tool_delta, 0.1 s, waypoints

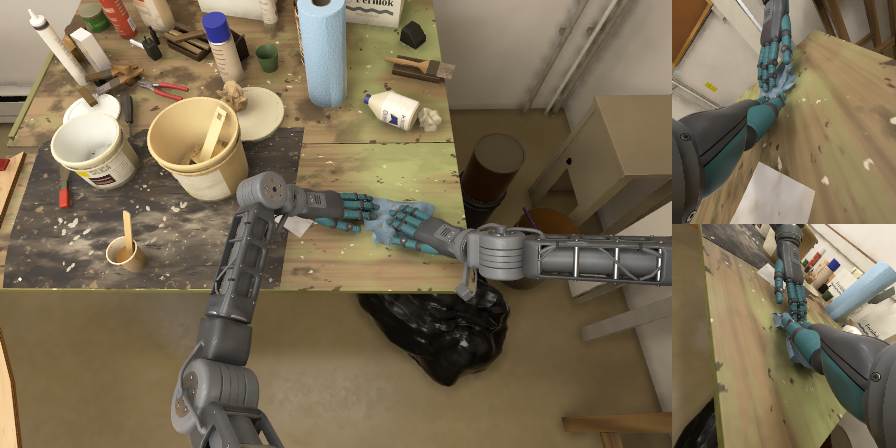R 165 799 340, 0 99 12, -71 -9 69, 30, tips 56 104 74, 26 144 96, 4 154 102, -18 145 97. L -40 813 416, 8 99 13, -98 10 -16, 31, tips 56 -104 74, 27 -145 95, 4 -155 100, -18 -145 98. Base. Camera 1587, -3 89 46, 100 4 0

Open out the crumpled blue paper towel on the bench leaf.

R504479518500500501499t500500500i500500501m500500500r500500500 L509507517488502501485t500500500i501508508m502529523r500500500 B500500500
